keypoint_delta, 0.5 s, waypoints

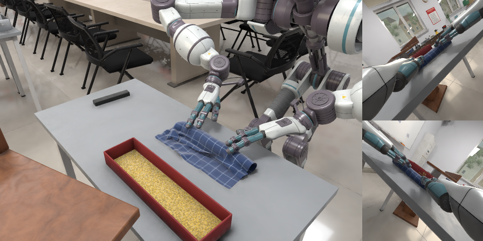R 80 605 882, -17 93 -34, -42 -38 -83, 35, tips 72 128 92, 38 176 119, 6 190 125. L 237 605 702, -36 92 -13, 87 38 30, 35, tips 72 -128 92, 38 -178 119, 6 -189 126. Base. Camera 1363, -1 55 84, 100 2 0

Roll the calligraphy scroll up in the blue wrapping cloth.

R517501515500498498503502505t499500500i499501500m500499502 L517500515502500501501501501t500500500i500501501m500500500 B500500500
